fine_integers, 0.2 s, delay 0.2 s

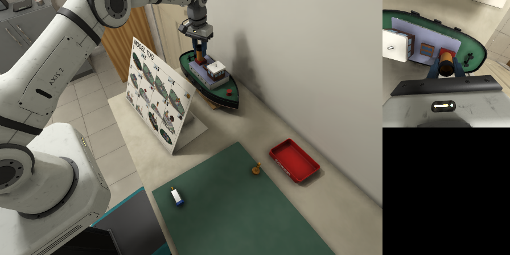R 754 223 168, 0 0 -100, -30 96 0, 32. Base. Camera 307 -386 675, 28 50 -82, 79 -60 -10
75365,22348,16786,4683,-31025,53,3181,0,0,0

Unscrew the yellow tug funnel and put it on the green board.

75519,22308,16754,17582,-26085,-98,2299,14,-1,1
